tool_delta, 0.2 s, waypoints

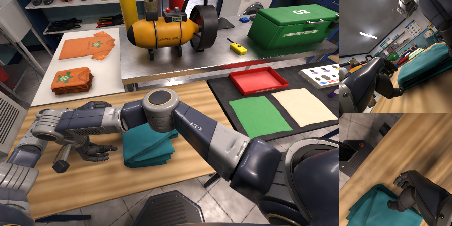R -242 549 202, 70 69 20, -66 73 -19, 53, tips 14 13 124, 21 81 126, 4 81 125, -12 82 121, -28 84 109. L -296 557 386, 69 69 20, -66 72 -19, 53, tips 15 -13 125, 21 -81 126, 4 -81 125, -13 -82 122, -27 -84 109. Base. Camera 1441, 0 81 59, 100 0 0

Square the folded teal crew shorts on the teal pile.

R500499499500500500501t501499500i500501500m500501500r500501500l500501500 L500500500500500500501t500500500i500500500m500501500r500500500l500500500 B500500500
